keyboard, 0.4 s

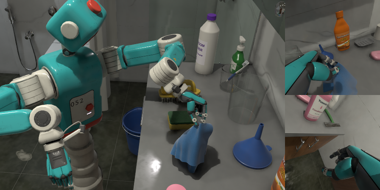R -166 550 421, 8 100 3, 34 0 -94, 15, tips 10 13 82, 9 48 83, 4 29 49, -7 26 43, -14 26 39. L 150 488 561, 8 79 -61, -99 0 -13, 0, tips 11 -27 81, 11 -36 82, 4 -30 41, -7 -29 37, -15 -28 33. Camera 654, 0 58 82, 100 -1 0

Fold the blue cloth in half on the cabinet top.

R> x1 L> d12 f46 s35 i1 q1
